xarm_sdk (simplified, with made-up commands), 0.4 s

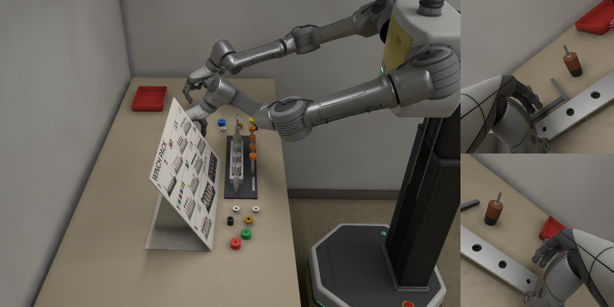R 765 -365 58, 0 0 -100, 100 0 0, 51, tips 13 17 134, 26 84 136, 7 85 135, -11 43 71. L 763 -83 58, 0 0 -100, -100 0 0, 51, tips 13 -17 134, 26 -85 136, 7 -85 135, -11 -43 71. Base. Camera 582 1278 988, 3 -80 -59, -100 -3 0
right.set_servo_cartesian([764.9, -364.6, 57.9, -179.9, -0.1, 90.0])
right.set_gripper_position(418)
right.move_thumb(13.1, 17.4, 134.1)
right.move_index(25.9, 84.3, 135.6)
right.move_middle(7.1, 84.9, 135.2)
right.move_ring(-10.7, 43.2, 71.1)
left.set_servo_cartesian([763.4, -83.1, 57.6, -179.8, 0.0, -89.9])
left.set_gripper_position(421)
left.move_thumb(13.1, -17.1, 134.0)
left.move_index(26.0, -84.6, 135.6)
left.move_middle(7.1, -84.8, 135.1)
left.move_ring(-10.8, -43.4, 71.0)
base.move(0.0, 0.0, 0.0)

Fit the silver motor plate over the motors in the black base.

right.set_servo_cartesian([765.2, -362.2, 56.9, -179.9, -0.1, 90.0])
right.move_thumb(12.9, 17.3, 134.0)
right.move_index(25.9, 84.1, 135.5)
right.move_middle(7.0, 84.3, 135.1)
right.move_ring(-10.7, 43.2, 71.2)
left.set_servo_cartesian([763.9, -80.8, 56.8, -179.8, -0.1, -89.9])
left.set_gripper_position(422)
left.move_thumb(13.1, -16.4, 134.0)
left.move_index(25.9, -84.3, 135.6)
left.move_middle(7.0, -84.0, 135.0)
left.move_ring(-10.8, -43.3, 70.4)
base.move(0.0, 0.2, 0.0)
